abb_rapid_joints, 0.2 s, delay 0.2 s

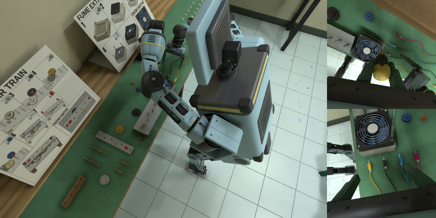R joints 98 64 -71 116 102 -71 -42, 450 -214 905, 0 50 -86, 100 1 1, 110. L joints 133 -10 -86 62 102 -97 87, 497 -116 1037, 0 -1 -100, 25 -97 1, 32. Torso joints 387. Base. Camera 119 595 1892, 21 -43 -88, -90 -43 0
T_ROB_R: MoveAbsJ [98.1,63.8,-71.3,116.4,101.6,-70.8,-42.2], vmax, fine, tool0;
T_ROB_R: g_MoveTo 110.0;
T_ROB_L: MoveAbsJ [132.5,-9.5,-86.1,62.4,101.8,-97.4,87.4], vmax, fine, tool0;
T_ROB_L: g_MoveTo 32.4;
Set_torso [386.7];
Set_base [0.0,0.0,0.0];

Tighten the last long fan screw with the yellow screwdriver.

T_ROB_R: MoveAbsJ [98.1,63.7,-71.3,116.3,101.7,-70.8,-42.2], vmax, fine, tool0;
T_ROB_L: MoveAbsJ [132.2,-9.7,-86.3,62.2,101.5,-97.2,87.3], vmax, fine, tool0;
T_ROB_L: g_MoveTo 0.0;
Set_base [0.0,-0.1,0.0];
